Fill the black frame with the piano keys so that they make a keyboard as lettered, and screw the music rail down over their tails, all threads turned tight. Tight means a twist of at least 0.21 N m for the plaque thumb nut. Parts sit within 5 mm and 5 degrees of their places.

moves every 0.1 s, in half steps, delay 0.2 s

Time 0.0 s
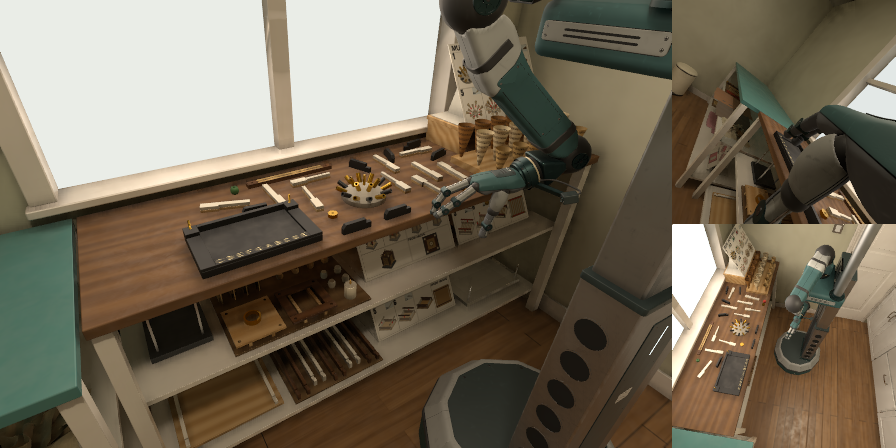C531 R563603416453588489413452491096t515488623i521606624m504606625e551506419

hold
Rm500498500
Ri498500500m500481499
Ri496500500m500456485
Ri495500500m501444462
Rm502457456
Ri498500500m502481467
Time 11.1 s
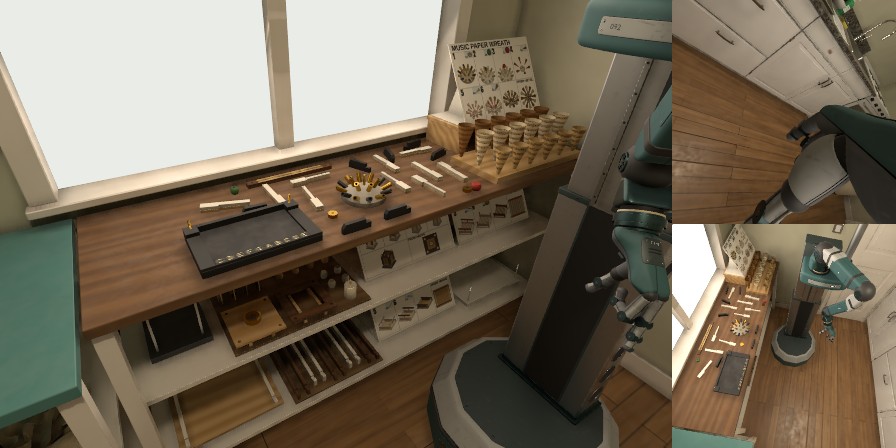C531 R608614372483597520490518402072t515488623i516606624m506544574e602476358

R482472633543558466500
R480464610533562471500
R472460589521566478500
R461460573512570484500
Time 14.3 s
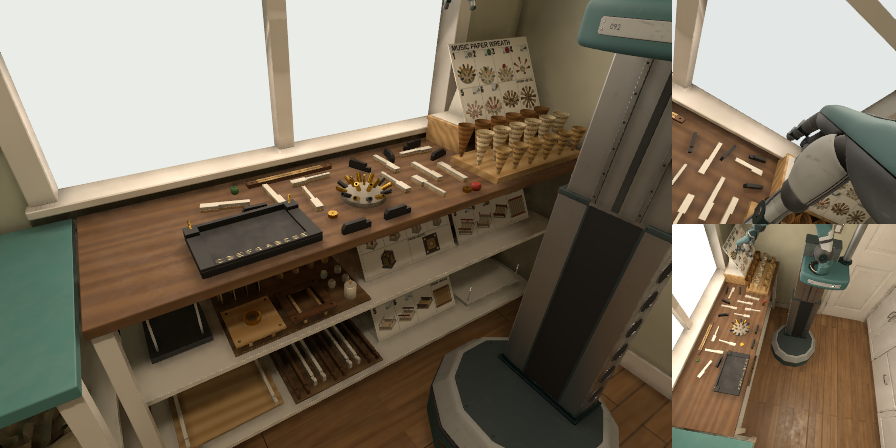C531 R581514548494600494467504594072t515488623i516606624m506544574e624402465

R507492507
hold
hold
R502500501
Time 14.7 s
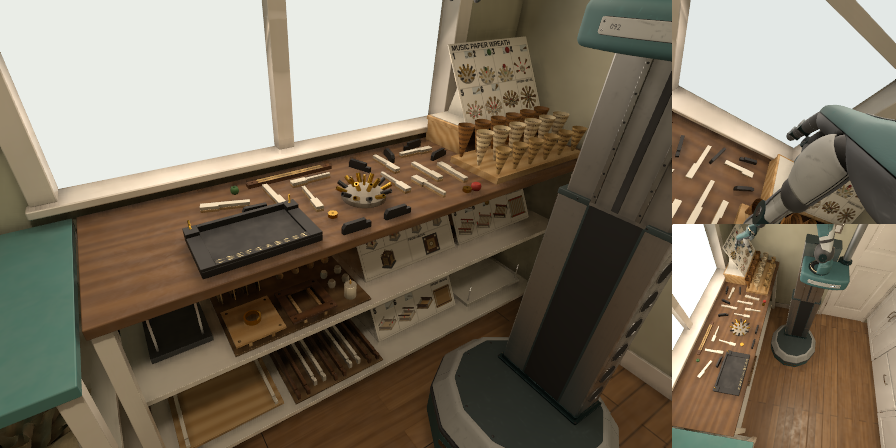C531 R583512550494600496469502595072t515488623i516606624m506544574e625402464

R502502501
R500510500e500510500
R498518499e500520500
R498524499e501526498
R500530500e501532498
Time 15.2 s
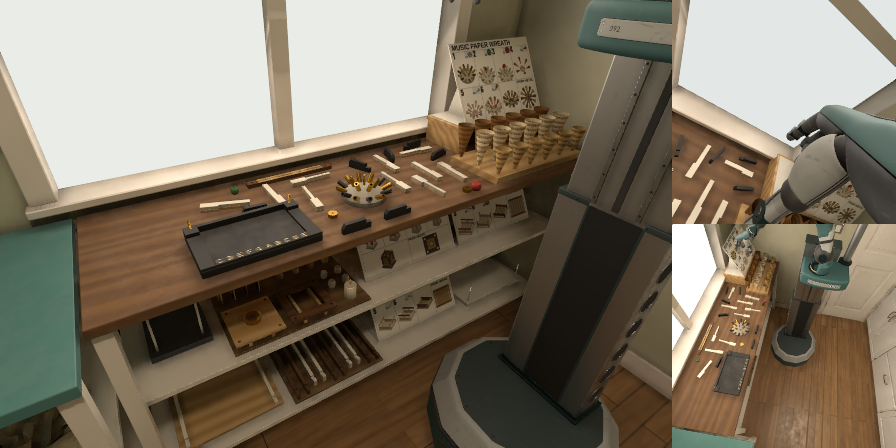C531 R583514550494600496469502595072t515488623i516606624m506544574e625404464

R500540500e500540500
R500546500e499544502
R500552500e497544505
R500548500e497542505
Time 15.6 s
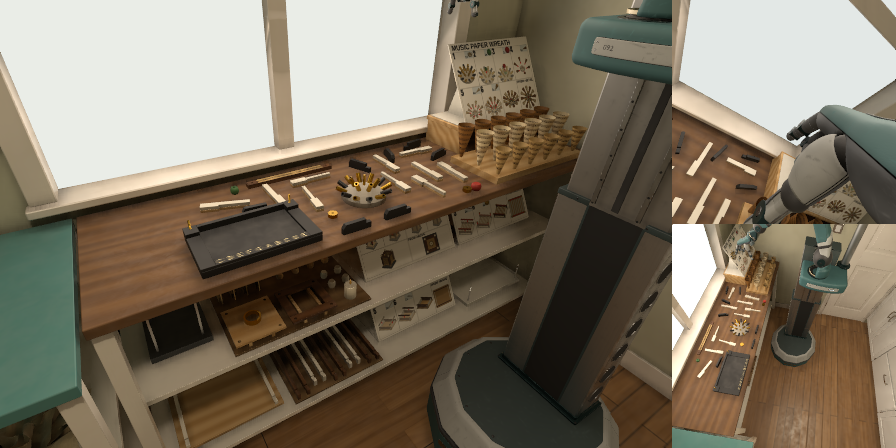C531 R583523550494600496469502595072t515488623i516606624m506544574e625412464

R500542500e499540502
R500538500e500540500
R500538500e500540500
R500540500e500540500
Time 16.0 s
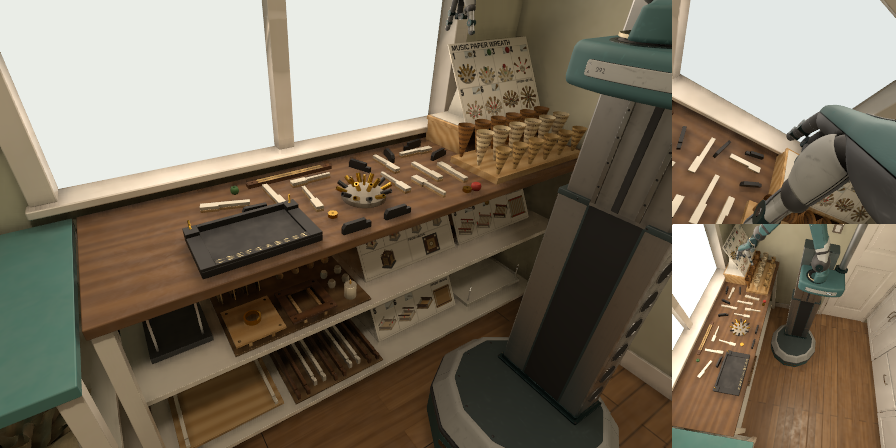C531 R583533550494600496469502595072t515488623i516606624m506544574e625421465

R500540500e500540500
R500540500e500540500
R500538500e500540500
R500538500e501540498
